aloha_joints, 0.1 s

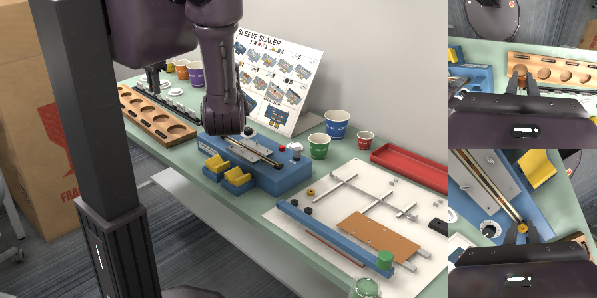R joints 3 -2 -46 84 -17 -87 7, 336 71 81, 0 -1 -100, -82 57 0, 21. L joints 53 84 -91 133 -62 -28 129, 249 295 190, 0 0 -100, 5 100 0, 17. Torso joints 947. Base. Camera -479 -870 779, 56 65 -52, 73 -68 -6
[0.920, 1.465, -1.589, 2.318, -1.089, -0.482, 2.249, 0.15, 0.056, -0.032, -0.805, 1.467, -0.291, -1.527, 0.129, 0.19, 0.947, 0.000, 0.000, 0.000]

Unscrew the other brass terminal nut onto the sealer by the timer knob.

[0.919, 1.467, -1.590, 2.319, -1.088, -0.483, 2.248, 0.00, 0.072, -0.034, -0.781, 1.453, -0.447, -1.523, -0.060, 0.00, 0.948, 0.000, 0.000, 0.000]
